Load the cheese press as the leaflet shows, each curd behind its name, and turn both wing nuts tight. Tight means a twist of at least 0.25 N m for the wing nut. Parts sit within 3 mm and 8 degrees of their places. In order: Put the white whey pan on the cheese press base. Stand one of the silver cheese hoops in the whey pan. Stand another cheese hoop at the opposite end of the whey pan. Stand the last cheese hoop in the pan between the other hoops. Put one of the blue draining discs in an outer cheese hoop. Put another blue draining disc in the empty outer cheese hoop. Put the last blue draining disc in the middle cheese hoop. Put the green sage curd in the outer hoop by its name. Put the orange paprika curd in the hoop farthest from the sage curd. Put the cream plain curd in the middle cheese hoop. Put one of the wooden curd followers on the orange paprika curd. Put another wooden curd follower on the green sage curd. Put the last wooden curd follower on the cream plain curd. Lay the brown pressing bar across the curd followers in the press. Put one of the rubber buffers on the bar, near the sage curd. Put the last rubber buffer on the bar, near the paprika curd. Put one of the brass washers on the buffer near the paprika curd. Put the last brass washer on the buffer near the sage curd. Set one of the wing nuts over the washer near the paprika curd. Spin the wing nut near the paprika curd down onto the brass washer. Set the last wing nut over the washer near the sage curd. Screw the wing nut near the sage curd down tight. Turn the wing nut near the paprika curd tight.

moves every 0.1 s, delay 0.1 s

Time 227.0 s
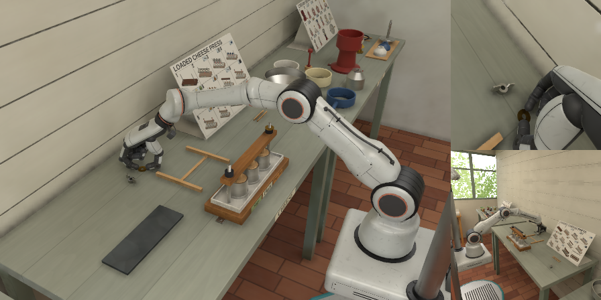C534 R429734565497600500400497502009t524544654i525586656m509562599r486557589l470557580e551643519

Rt501504499i501496499m500500496r500501496l501501497
R501497500m500500496r500501496l500501497
R502486499i500497499m500501496l500500497
R505472497r499501498l500500498
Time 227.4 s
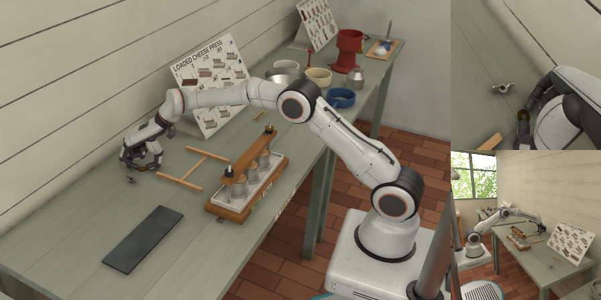C534 R429734565497600500400497502009t524544654i526586657m509562594r486558585l470558577e551643519

R513460492500501501500r499502498
R520455487i501496498
R523451484500501499500i501495498r500502498l500501499
R524451483500501499500t501505499m500501498
